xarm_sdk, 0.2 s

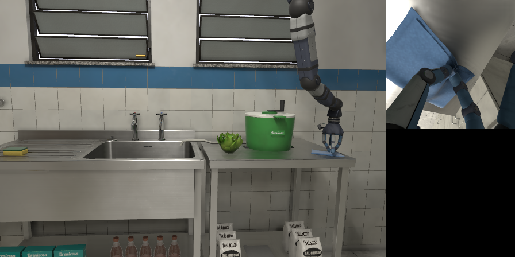R 344 -30 918, 0 1 -100, 47 -88 -1, 0, tips 0 -8 149, 113 0 130, 0 7 149, -112 0 132. Base. Camera -1202 -705 1229, 63 77 -13, 77 -63 1
arm.set_servo_cartesian([344.5, -29.7, 917.9, -179.6, -0.1, 27.7])
arm.set_gripper_position(0)
arm.move_thumb(0.0, -7.9, 148.7)
arm.move_index(113.4, 0.0, 130.2)
arm.move_middle(-0.4, 7.2, 148.6)
arm.move_ring(-112.0, -0.2, 131.6)
base.move(0.0, 0.0, 0.0)

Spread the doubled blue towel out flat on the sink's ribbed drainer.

arm.set_servo_cartesian([341.6, -30.5, 925.9, -179.5, -0.1, 27.8])
arm.move_thumb(0.0, 6.1, 141.6)
arm.move_index(107.2, 0.0, 135.4)
arm.move_middle(-0.4, -10.2, 139.3)
arm.move_ring(-103.9, -0.2, 137.7)
base.move(-0.1, 0.0, 0.0)
